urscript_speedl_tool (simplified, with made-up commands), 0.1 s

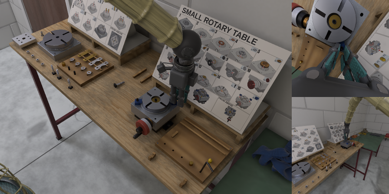R 118 682 659, -1 100 0, 53 1 85, 14. Base. Camera 1650, 0 71 70, 100 0 0

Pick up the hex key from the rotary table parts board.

speedl(in_tool([-0.002, 0.000, -0.019, 0.00, 0.00, 0.00]), a=5)
rq_move(223)
set_base([0.000, 0.000, 0.00])
